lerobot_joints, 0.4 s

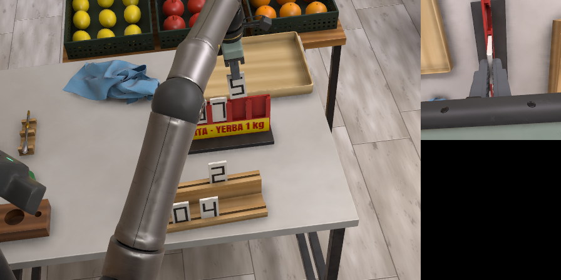R joints 35 43 16 58 -15 80 71, 612 -308 233, -1 -8 -100, -100 2 0, 5. Torso joints 469. Camera -630 -139 1356, 68 -5 -74, -13 -99 -6
{"j1.pos": 34.6, "j2.pos": 42.5, "j3.pos": 15.8, "j4.pos": 57.7, "j5.pos": -15.4, "j6.pos": 79.6, "j7.pos": 70.9, "grip.pos": 4, "t1.pos": 469.2}

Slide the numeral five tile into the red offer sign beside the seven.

{"j1.pos": 34.6, "j2.pos": 42.9, "j3.pos": 15.6, "j4.pos": 58.4, "j5.pos": -15.4, "j6.pos": 78.6, "j7.pos": 71.0, "grip.pos": 0, "t1.pos": 469.2}
